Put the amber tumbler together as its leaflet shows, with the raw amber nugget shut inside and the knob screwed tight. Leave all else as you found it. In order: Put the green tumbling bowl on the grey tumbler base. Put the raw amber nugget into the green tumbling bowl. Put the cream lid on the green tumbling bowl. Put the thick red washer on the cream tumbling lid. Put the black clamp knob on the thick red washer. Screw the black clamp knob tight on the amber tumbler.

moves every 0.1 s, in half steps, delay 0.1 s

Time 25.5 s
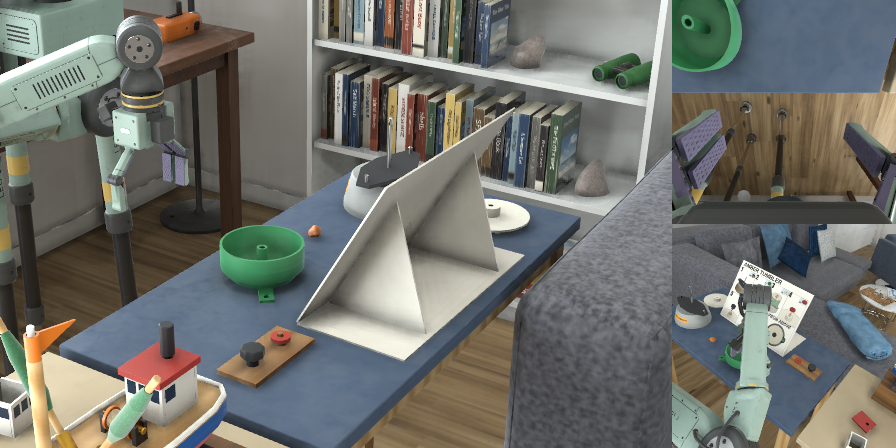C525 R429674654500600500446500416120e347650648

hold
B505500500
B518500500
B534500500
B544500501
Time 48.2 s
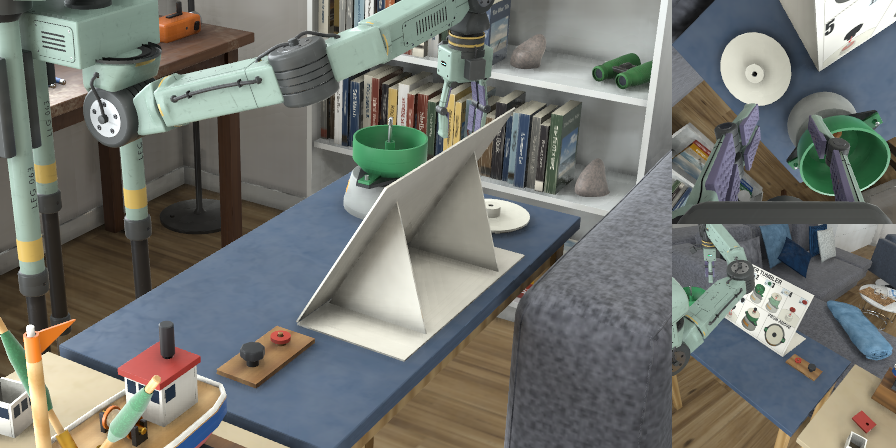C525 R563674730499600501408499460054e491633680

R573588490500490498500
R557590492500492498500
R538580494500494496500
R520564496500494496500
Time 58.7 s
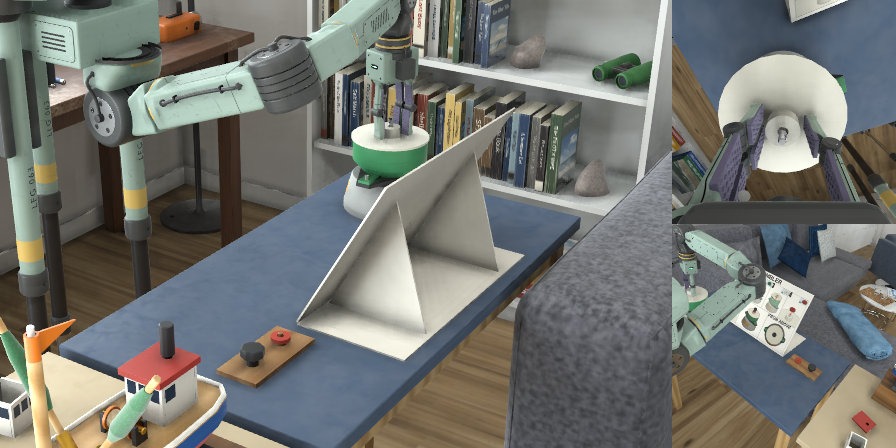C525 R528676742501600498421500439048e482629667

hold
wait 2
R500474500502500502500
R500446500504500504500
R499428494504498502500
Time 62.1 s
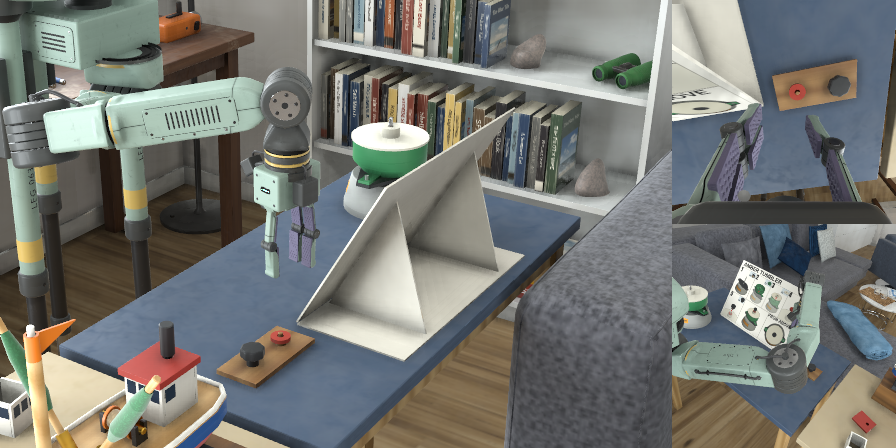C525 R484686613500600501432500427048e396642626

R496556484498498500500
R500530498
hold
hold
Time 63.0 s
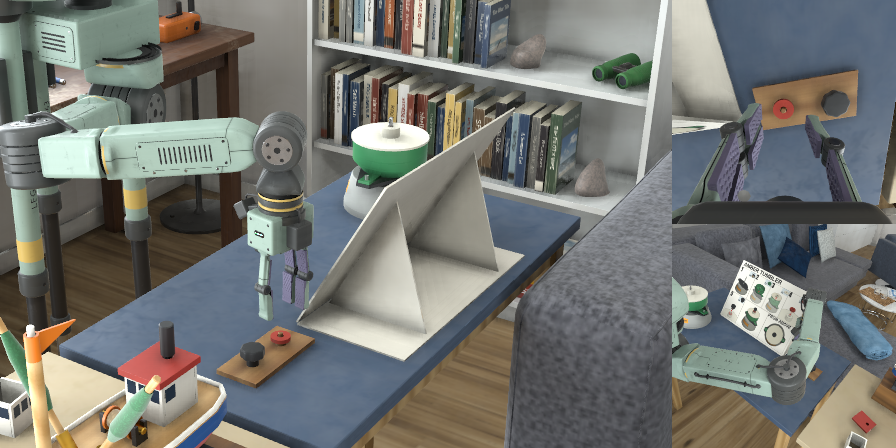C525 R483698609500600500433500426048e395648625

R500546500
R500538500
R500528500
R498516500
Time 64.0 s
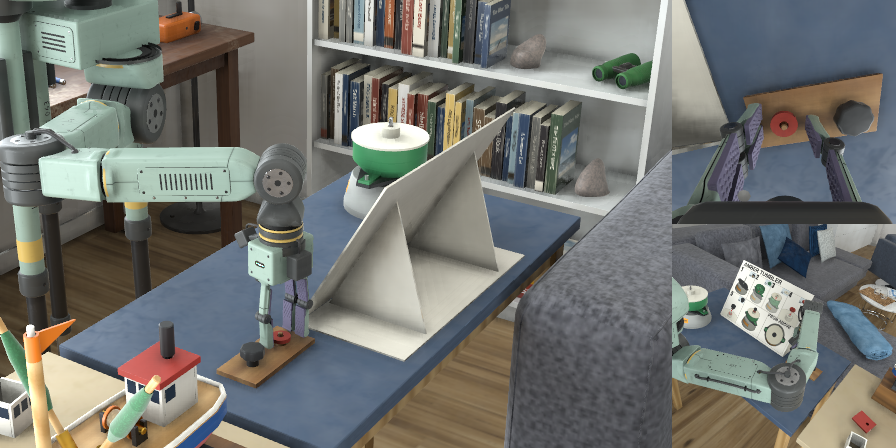C525 R483708610500600500433500426048e394652625

R500500500500500500460
R500500500500500500460
R500500500500500500460
R500500500500500500464
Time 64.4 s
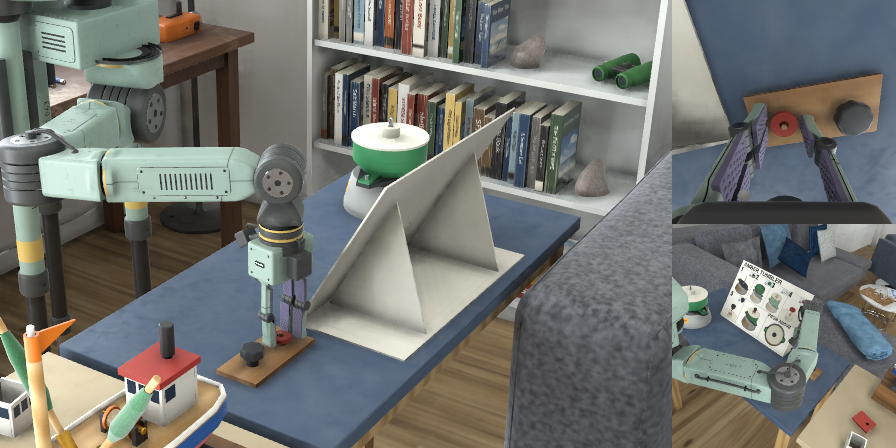C525 R483708610500600500433500426029e394652625

hold
hold
hold
R500488500
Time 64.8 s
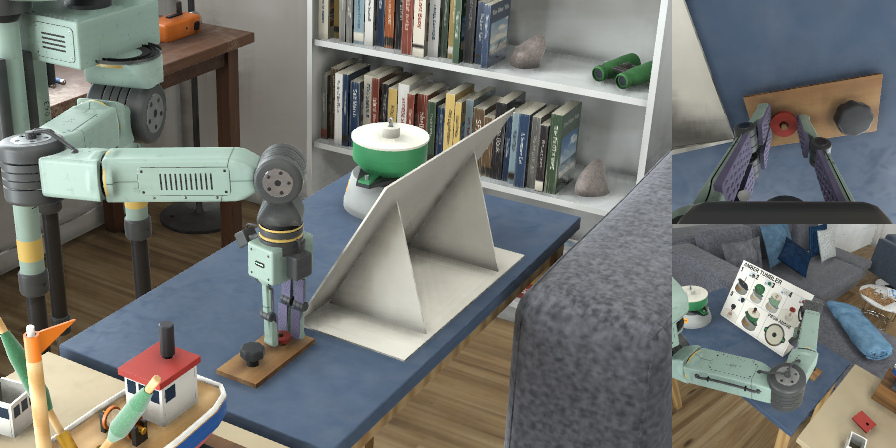C525 R483708610500600500433500426028e394652625

R500468500
R500452500
R500452500
R500464500
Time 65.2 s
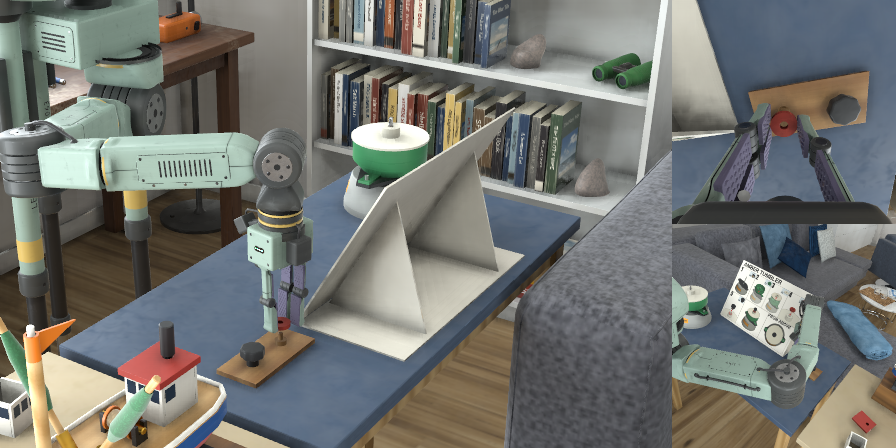C525 R483699610500600500433500426028e394648625

hold
hold
hold
hold
R503472506
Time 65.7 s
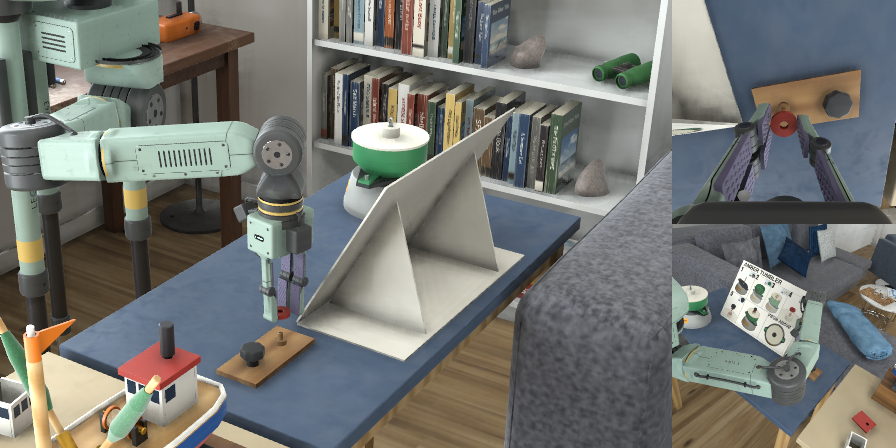C525 R483697610500600500433500426028e395647626

R506446517
R512430539
R518430560
R524434576
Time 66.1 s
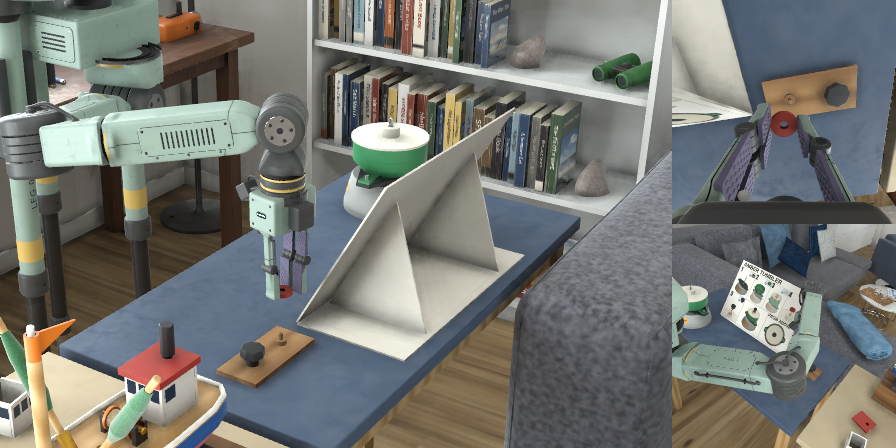C525 R485686615500600499433500426028e397640626

R529440584
R531446589502500500500
R532450593
R534460593
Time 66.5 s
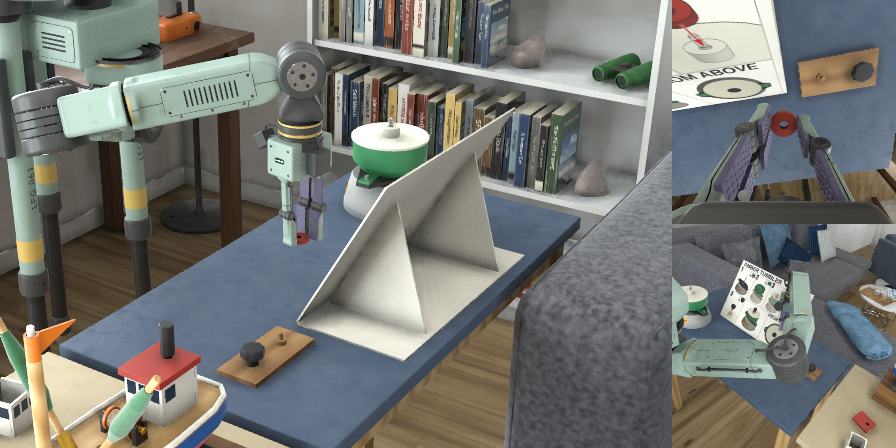C525 R491673634500600499433500426028e404632628

R536466595
R536466595
R534464601
R533466601e556460520
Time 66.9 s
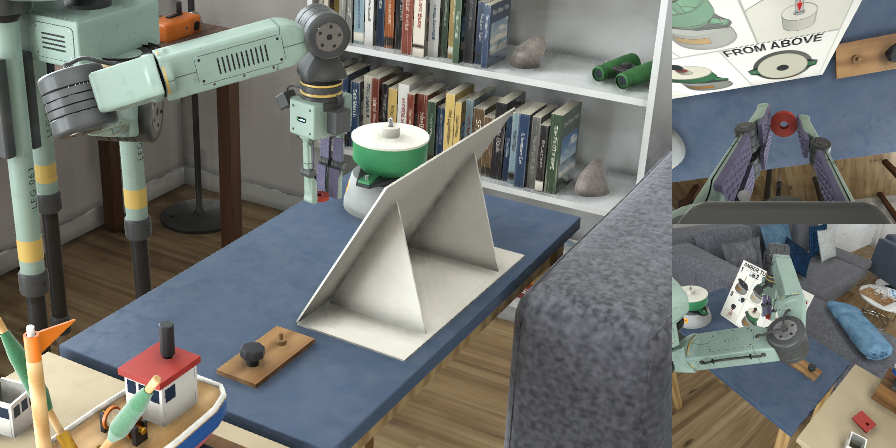C525 R498666654500600500433500426028e416625630

R533470601e557460524
R533472601e563468524
R533472601e578492518
R535474601e583494524
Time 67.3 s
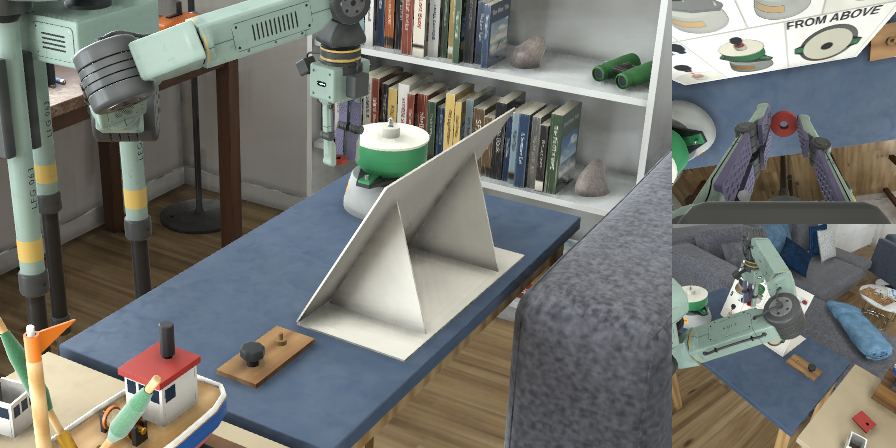C525 R505659676500600500433500426028e430618635

R536478597e580488532
R536480601e588498535
R535484603e586500539
R533490603
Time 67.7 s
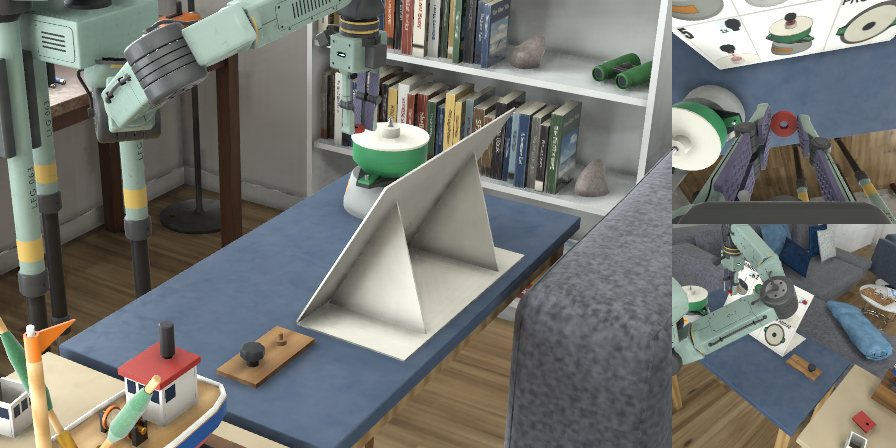C525 R513654697500600500433500426028e448617643

R530492599e576496551
R533496601e582508554
R534502599e577504560
R535506601
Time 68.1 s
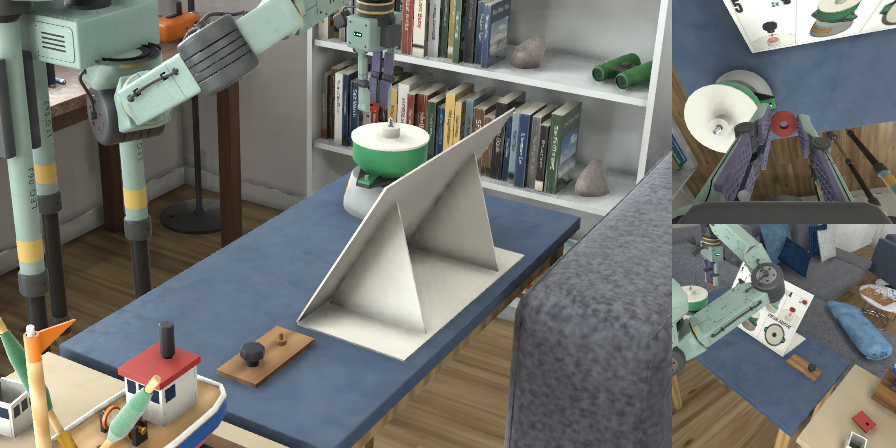C525 R520653719499600500433500426028e465616655

R534512599
R531530587
R527544572e557538542
R516548543e542546520
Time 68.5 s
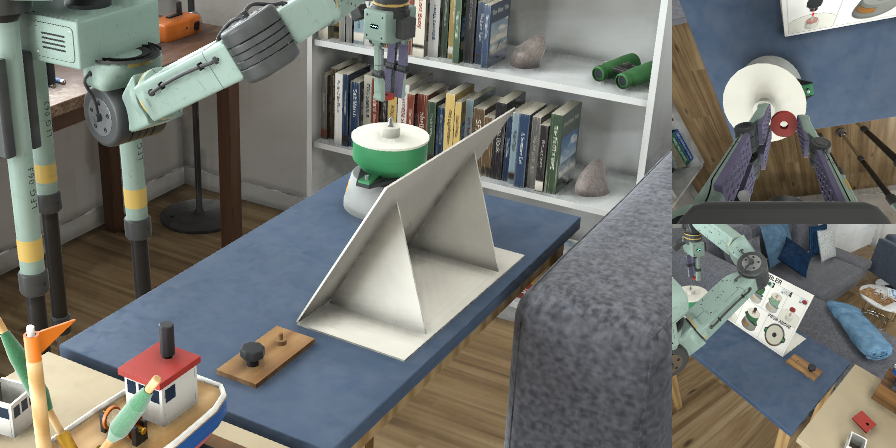C525 R527657738499600499433499426028e478619668

R508542519e522534504
R502526504
R500512502
R500506500
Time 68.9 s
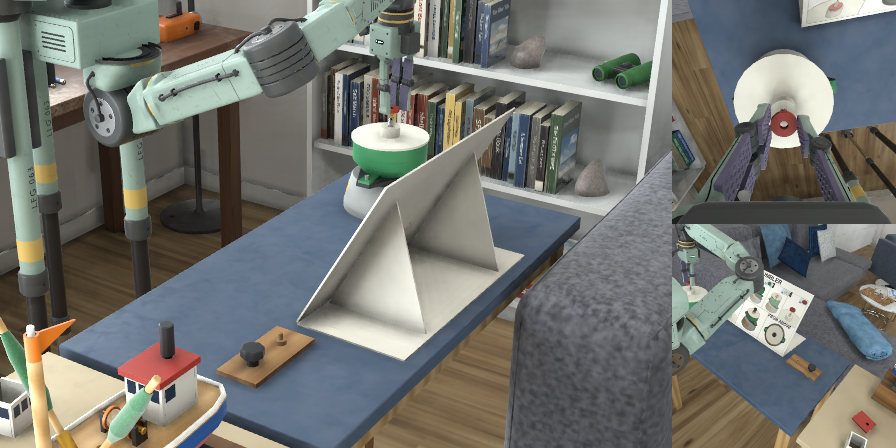C525 R528664743500600500433500426028e481623668

hold
R500500498
hold
hold
R500506500
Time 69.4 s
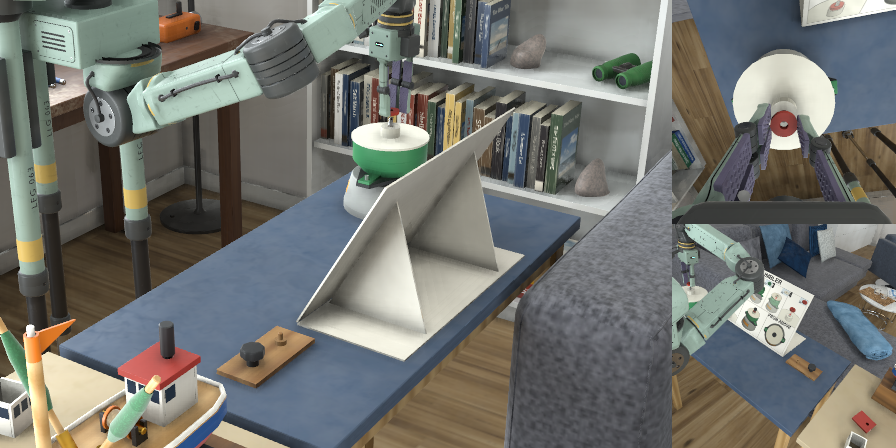C525 R528665743500600500433500426028e481623668

R500512500
R500512500
R500510500
R498510500
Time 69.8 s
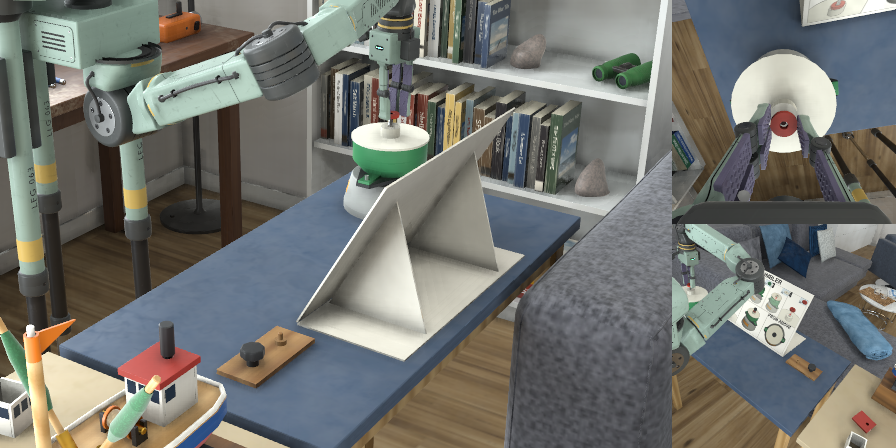C525 R528667743500600500433500426028e481624668

R498510500
R500510500
hold
R500500500
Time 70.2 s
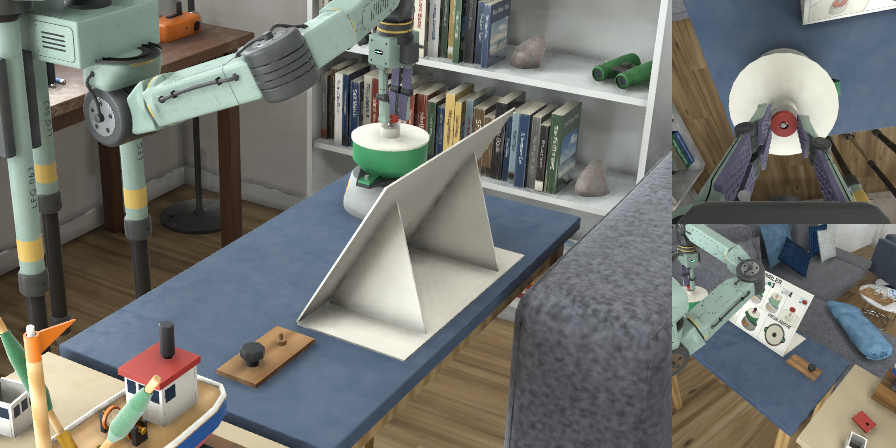C525 R528669743500600500433500426028e481625667

hold
R500502500
R500510500
R500516502
R502514500
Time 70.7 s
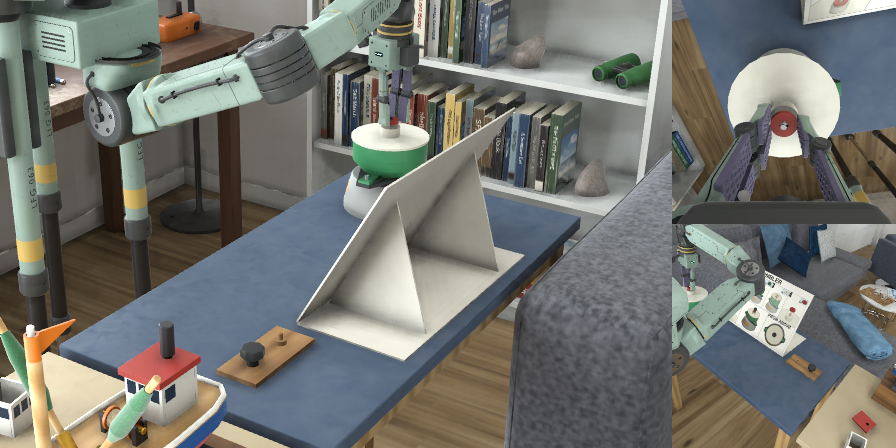C525 R528670743500600500433500426028e481626667

R502508500
hold
hold
hold
R500500500500500500515
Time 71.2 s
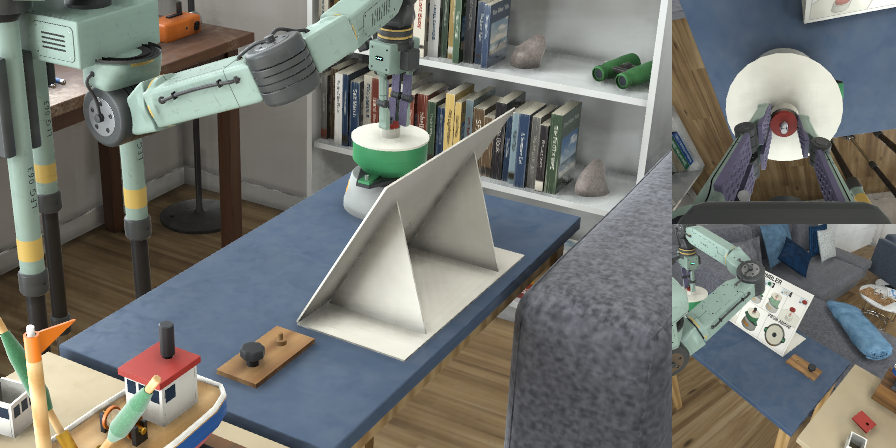C525 R528671743500600500433500426028e482626667

R500500500500500500513
hold
hold
hold
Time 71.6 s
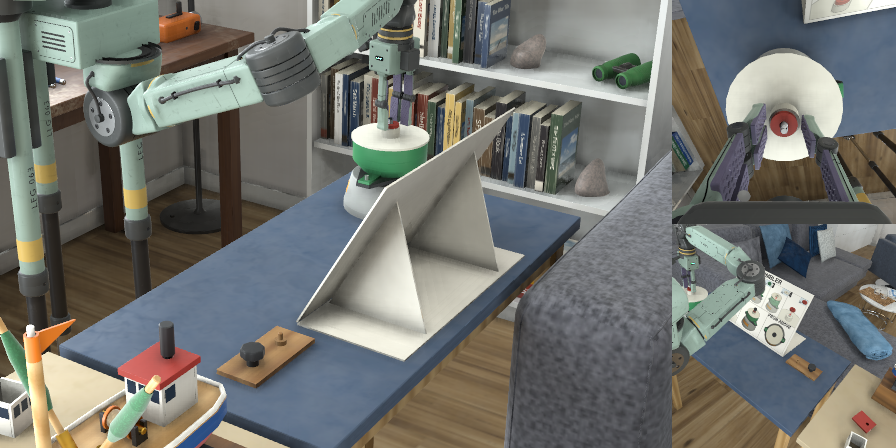C525 R528671743500600500433500426041e482626667

hold
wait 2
R500472500500500500513
R499442494
R492430477500502500500
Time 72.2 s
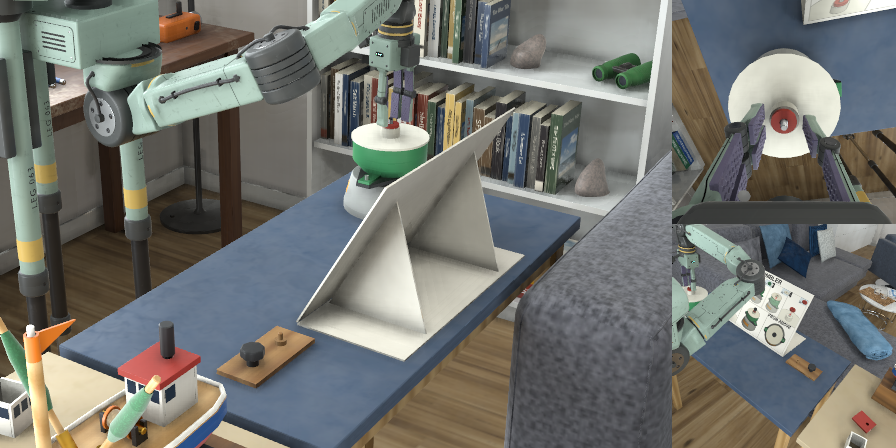C525 R528665742500600500433500426047e481624668

R483440453500504500500
R474454426
R464466405500502500500
R461480397500504500500
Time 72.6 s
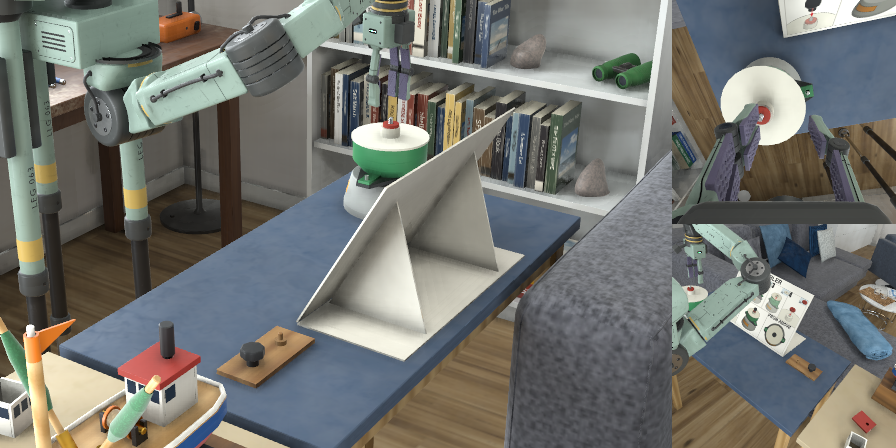C525 R523655728501600501431501428054e472620658

R463492391
R465500391498504502500
R463504391
R461508395498502502500
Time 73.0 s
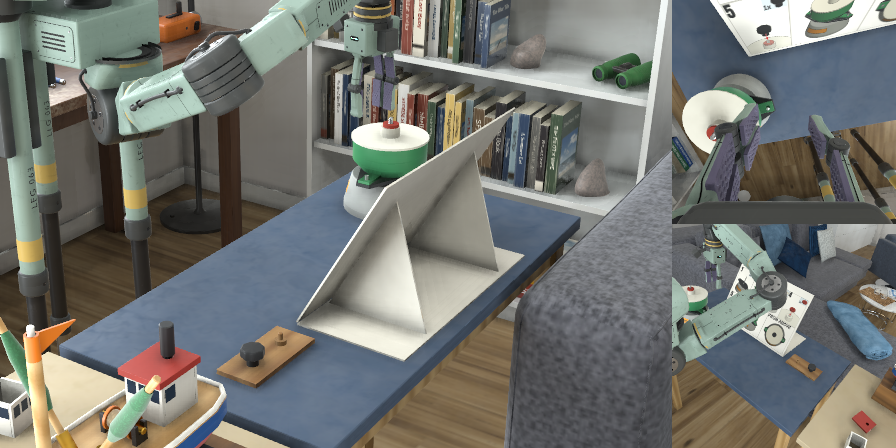C525 R515654706500600500429501429054e457624644

R459510394500504500500e410508447
R459512394e399496454
R457512392498504502500e402500462
R459518394e403498472
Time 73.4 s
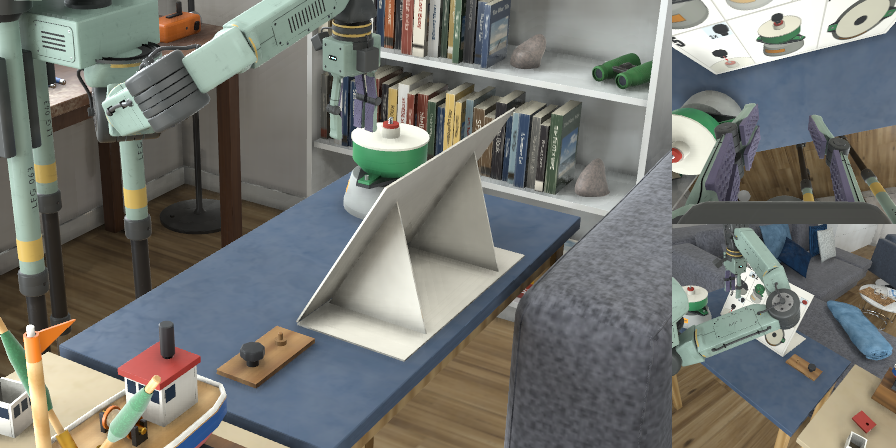C525 R506656683501600500427501431054e436626633

R461522395500502502500e409506475
R459522394500504500500e413518477
R461522393e414506487
R463524393498504500500e419502494
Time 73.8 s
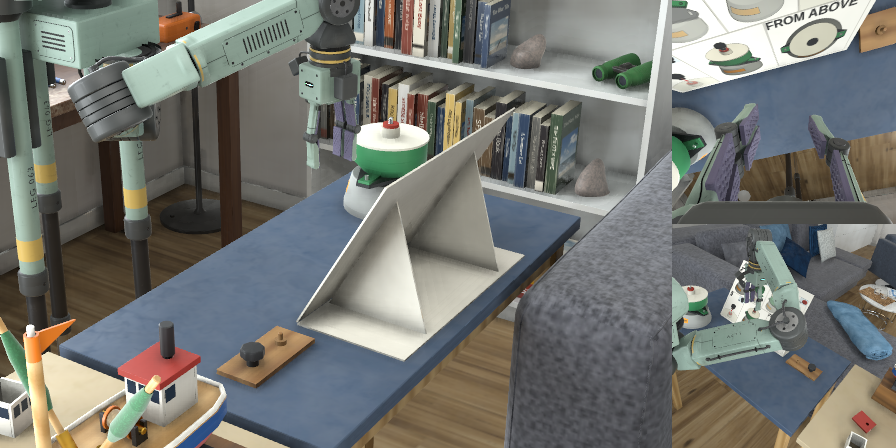C525 R498661661500600501426501433054e417628629

R463524395e429510495
R463528397498504500500e434502501
R461530395e438504502
R461530397498504500500e450516499
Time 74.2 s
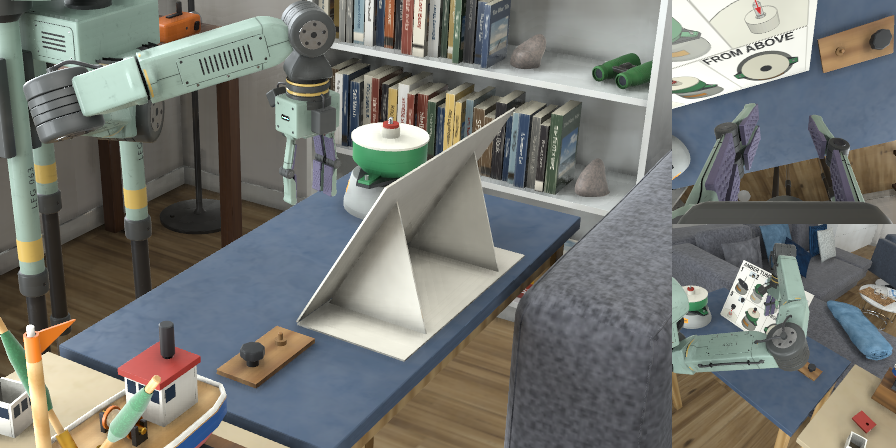C525 R489667638500600500424500434054e403629629

R463534397e457528496
R462540399500502500500e462526498
R460544400500504500500e460506506
R462548403e468504505
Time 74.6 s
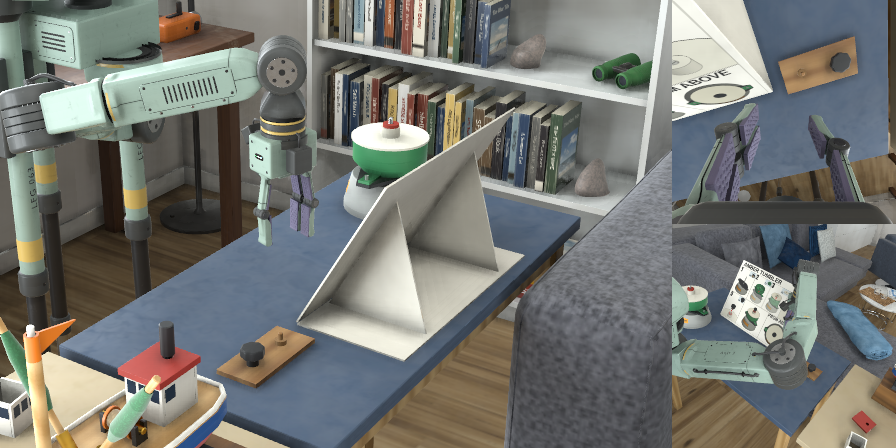C525 R481675617500600501423501436054e394634629

R467548411498504500500e476516500
R469558417
R472566424498504500500
R483562449
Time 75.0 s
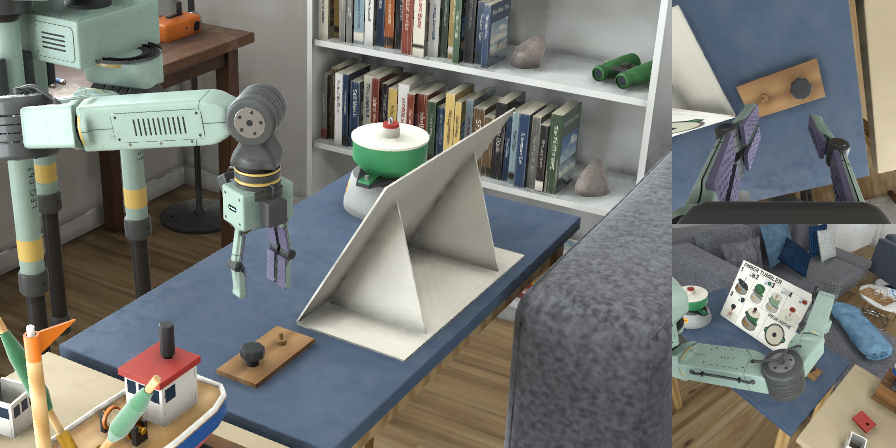C525 R474687599500600501421501438054e390639628

R493552473
R499530490
hold
hold
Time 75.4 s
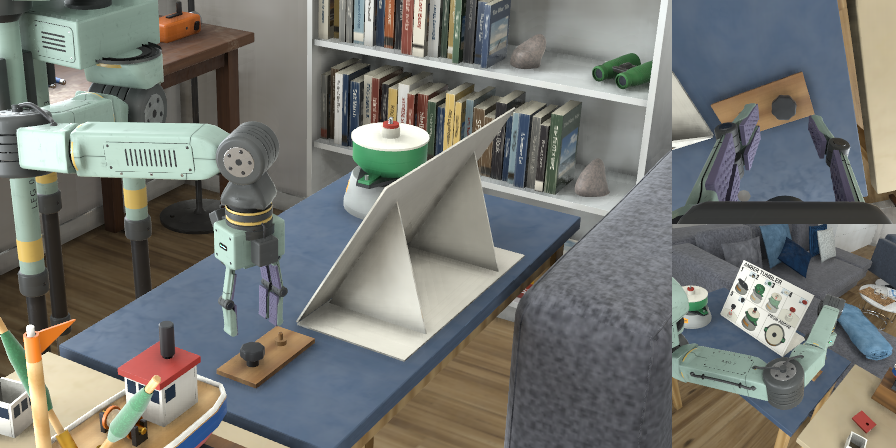C525 R473694595500600501421500439054e389643627

hold
hold
R502516500
R504534498
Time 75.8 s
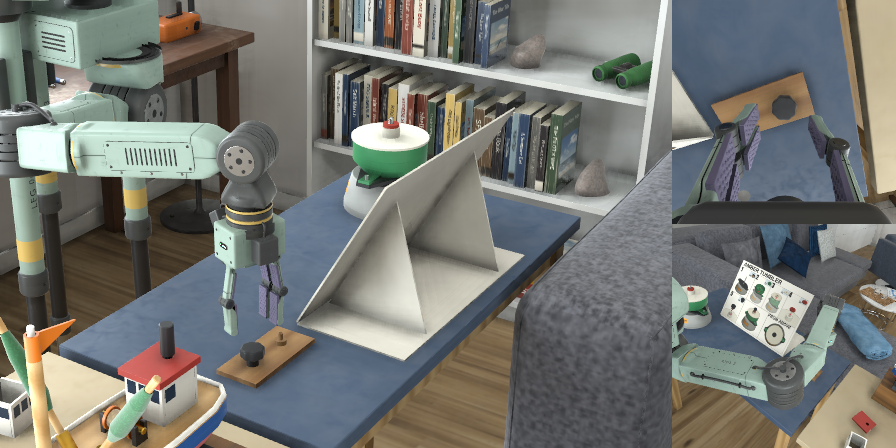C525 R473695595500600500421500439054e389643627

R504546498
R502548498
R500540500
R500530498
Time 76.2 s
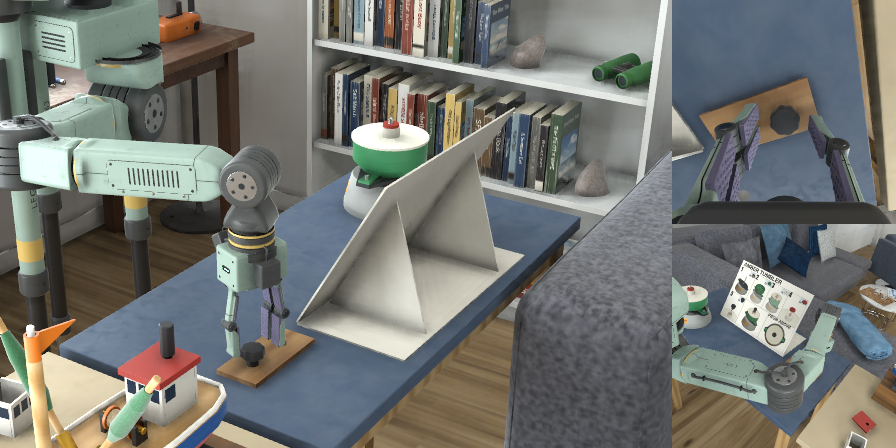C525 R474705595500600500421500438054e389648627

R500516500
hold
hold
hold
hold
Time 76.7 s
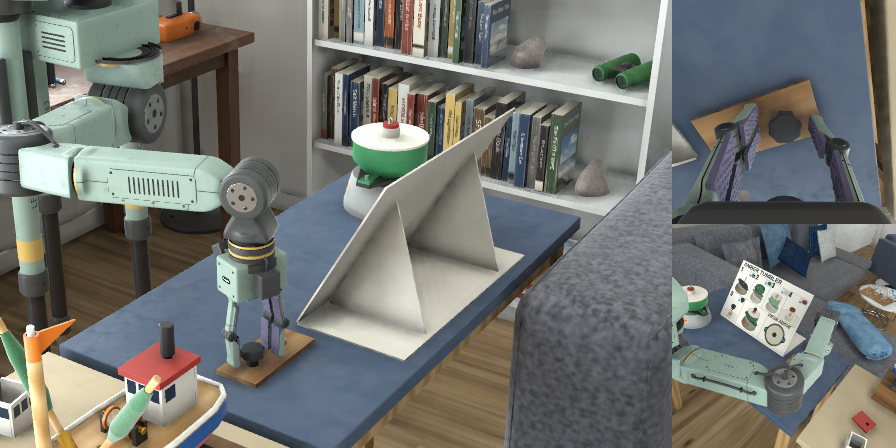C525 R474707595500600500421500439054e389649626

R500500500500500500460
R500500500500500500460
R500500500500500500460
R500500500500500500460
R500500500500500500460
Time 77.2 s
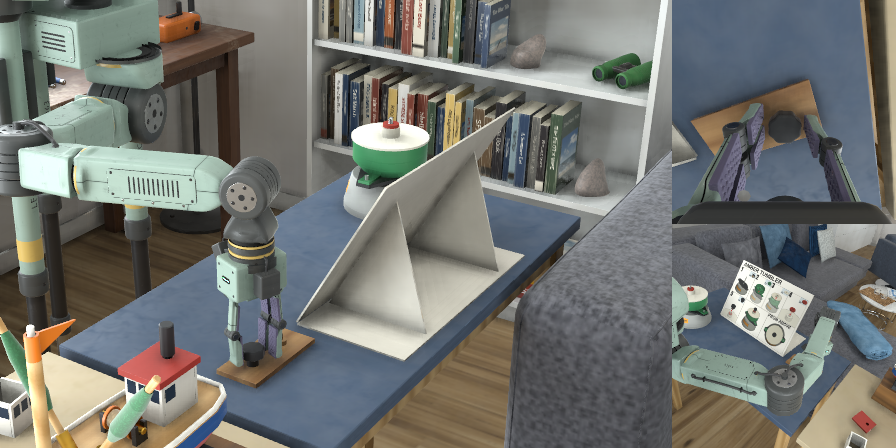C525 R474707595500600500421500439036e389649626

R500500500500500500464
hold
hold
R500496500
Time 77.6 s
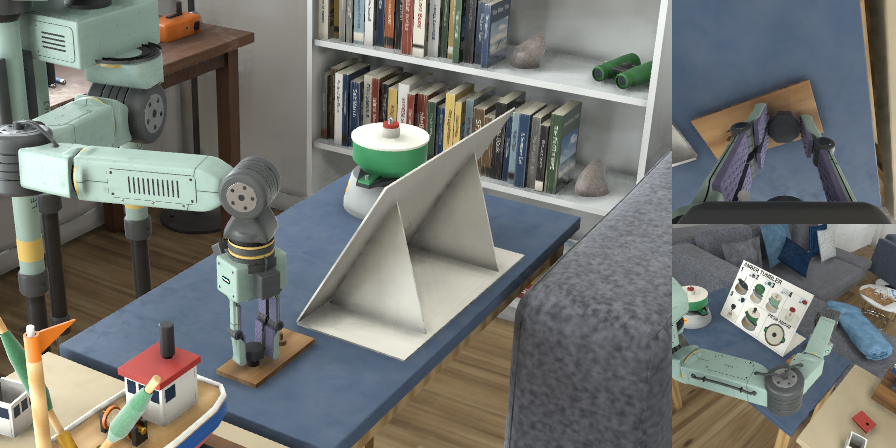C525 R474707595500600500421500439034e389649626

R500478500
R502460498
R502454500
R500460500
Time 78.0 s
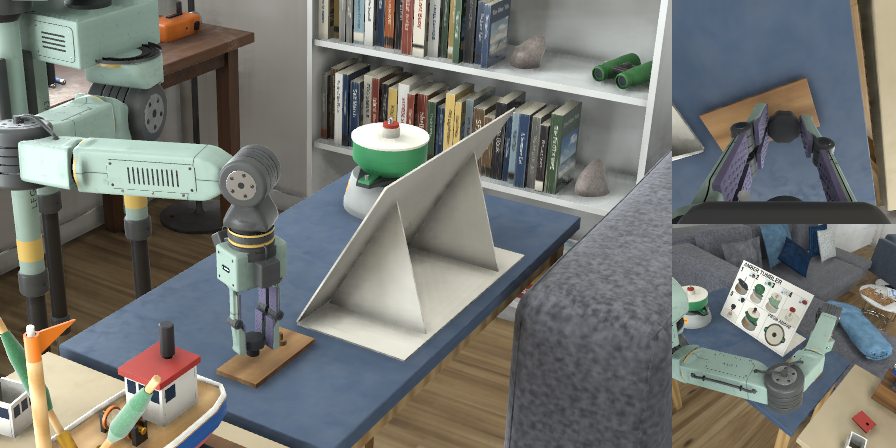C525 R474700595500600500421500439034e389646627

R500476500
hold
hold
R500500500
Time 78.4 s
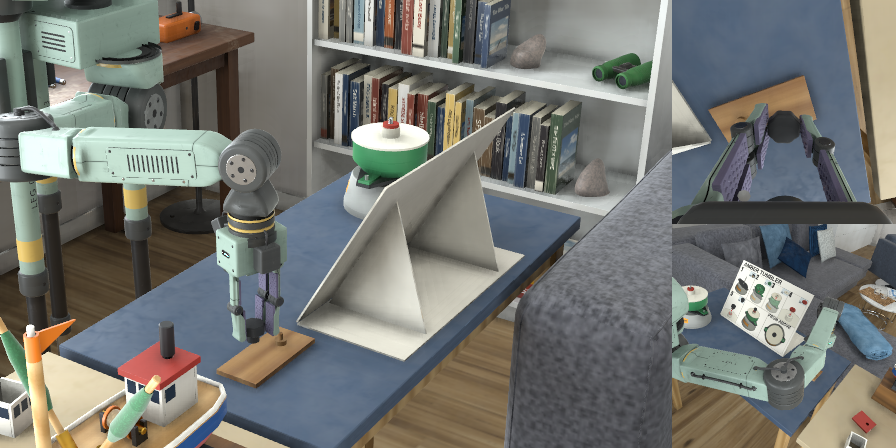C525 R474697595500600500421500439034e390644627

R500496502
R503472510500494500500
R508446523500486500500
R517432549500478500500
